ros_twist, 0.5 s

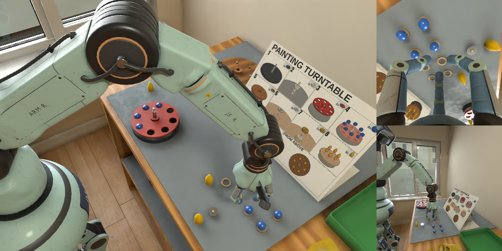R 488 -257 89, 0 0 -100, -61 79 0, 34, tips 0 -25 147, 22 13 147, -21 13 146. Base. Camera 152 -520 844, 33 56 -76, 86 -52 -1

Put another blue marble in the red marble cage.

twist: {linear: {x: 0.010, y: -0.031, z: -0.021}, angular: {x: 0.01, y: 0.00, z: -0.04}}
gripper: {position: 0.034}
thumb: {thumb_x: 0.000, thumb_y: 0.000, thumb_z: 0.000}
index: {index_x: 0.000, index_y: 0.000, index_z: 0.000}
middle: {middle_x: 0.000, middle_y: 0.000, middle_z: 0.000}
cmd_vel: {linear: {x: 0.000, y: 0.000}, angular: {z: 0.000}}
